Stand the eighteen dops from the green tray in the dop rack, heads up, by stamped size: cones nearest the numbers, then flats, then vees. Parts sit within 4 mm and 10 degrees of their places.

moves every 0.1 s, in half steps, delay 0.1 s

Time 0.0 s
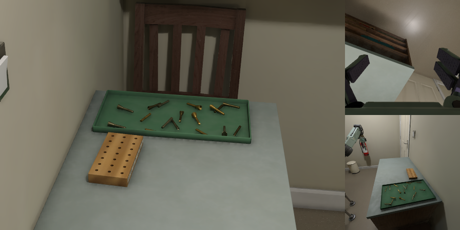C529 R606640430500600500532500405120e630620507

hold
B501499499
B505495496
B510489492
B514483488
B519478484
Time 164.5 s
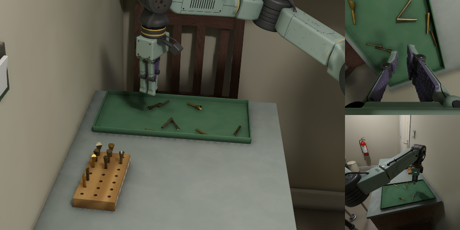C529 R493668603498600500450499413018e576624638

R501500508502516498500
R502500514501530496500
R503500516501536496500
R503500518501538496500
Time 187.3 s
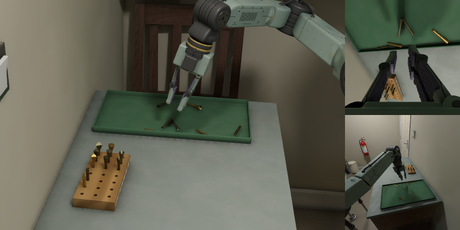C529 R512668586472596494590524464022e594631648

R516502534495534485500
R514502536496534487500
R512500535496534487500e511484502
R514500534498536486500
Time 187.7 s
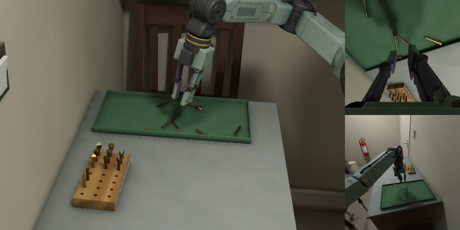C529 R515668593481598497580513441022e596629649

R514500534498536486500
R514500534498536488500
R513498532498534488500
R513500532500536488500
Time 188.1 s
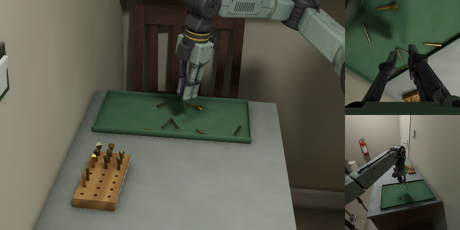C529 R518668600490599499562505422022e598627649

R513502530500536490500e510482500
R513504528503536491500
R512502524503534491500
R507502515501522494500
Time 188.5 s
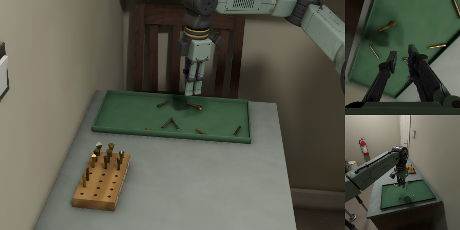C529 R521668606497600501539503408022e600624649

hold
hold
hold
R506502509500514500500
R509502521500530500500
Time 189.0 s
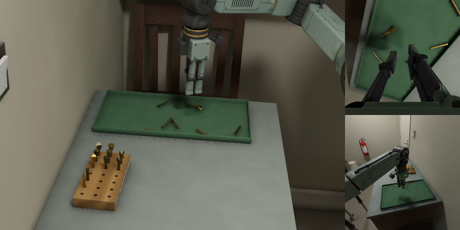C529 R521669607498600502536502407022e600624649

R510504525498538500500
R510506523498538500500e521494505
R509508521500538500500
R509508519500538502500
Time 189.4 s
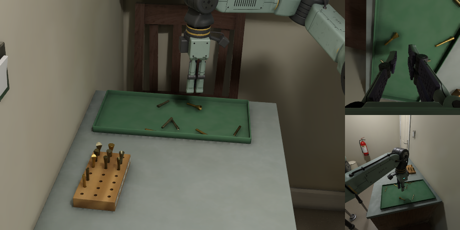C529 R523670612498600501509501400022e605623651

R507512517500538502500
R507514517498538500500
R507512515498536500500e514498502
R506512513500538500500e514494502
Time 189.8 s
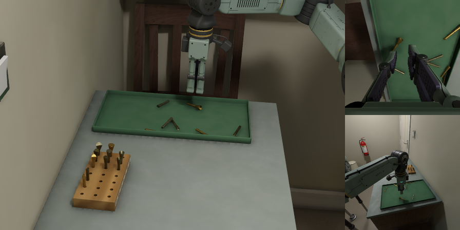C529 R525672616498600501480501402022e608624651

R506514509500538500500e508498501
R501516508498538500500e506502501
R501516506498536500500
R501516504500536500500
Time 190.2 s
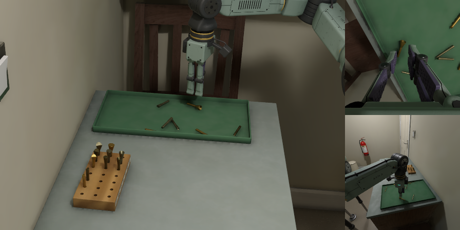C529 R526675618498600501454500411022e610623652

R502520502500536502500
R502524500500532502500
R502530500500520500500
R502534500e500510502
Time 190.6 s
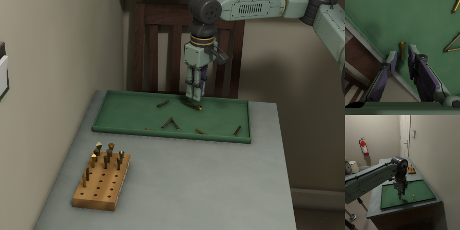C529 R526680618498600502433500425022e610625652

R500524500
hold
hold
hold
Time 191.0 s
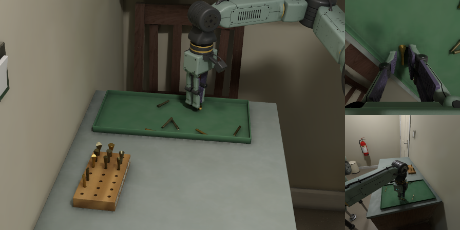C529 R526684618498600502432500426022e610626652

R500512502
R498524502
R498524500
R500512498
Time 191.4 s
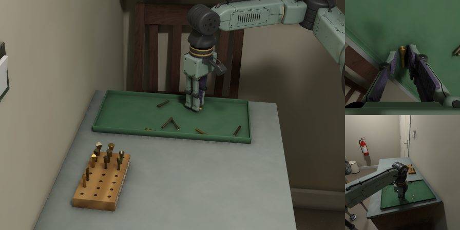C529 R526688619498600502432500426022e610628652

R502504500
hold
hold
R502504498500500500477
R502506498
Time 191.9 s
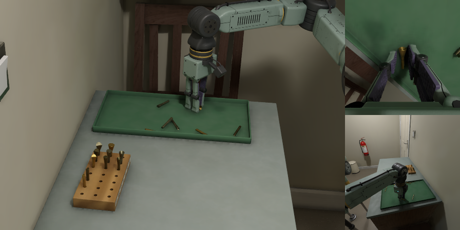C529 R526688618498600502432500426022e610629652

hold
hold
hold
R504478501
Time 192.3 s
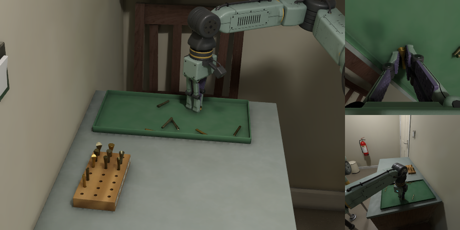C529 R526688618497600501432499426011e610629652

R502450500
R495428493503500506500e503460495
R489424484504500513500e507458495
R484440476506496521500e512472496
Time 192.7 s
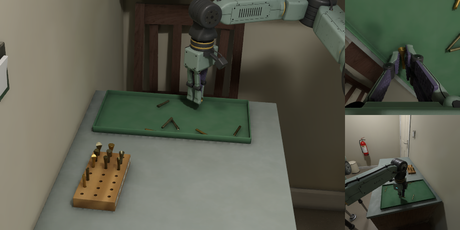C529 R525677617495600503432498426011e611622652

R483466472508488523500
R484482476509478521500
R489490482509470515500
R489494484510468513500
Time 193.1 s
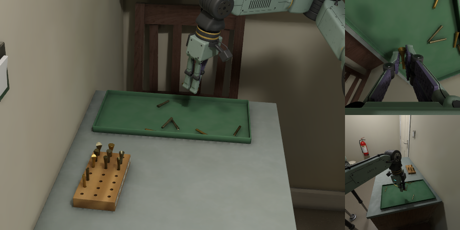C529 R522670612479597507442493419011e613621652

R487494484512466512500
R487494482512466512500e502498500
R487496482514466512500
R487496482514466512500
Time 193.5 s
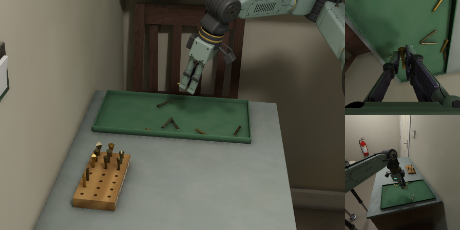C529 R519668608468594509465497406011e614621652

R485498480514468510500
R486500478516468510500
R486500478516468512500
R486500478516468512500
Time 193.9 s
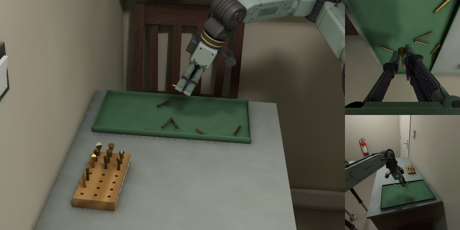C529 R516668604459590511488507401011e613623652

R488500478516470512500e498496498
R493500485509482507500
hold
hold
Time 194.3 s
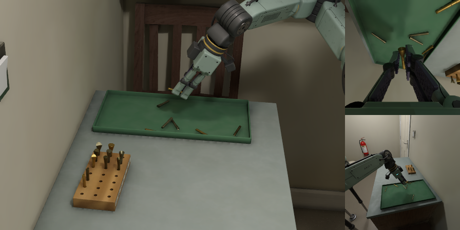C529 R514668600451587511505516401011e612622652

hold
R492500489509488505500
R486500478516474510500
R483498472520470511500
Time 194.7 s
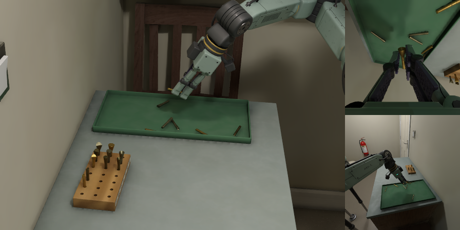C529 R513668599449585511511520403011e611622652

R485498472520470511500
R483498472520470511500
R484498474520470511500e493494497
R484500474520470511500e493494497
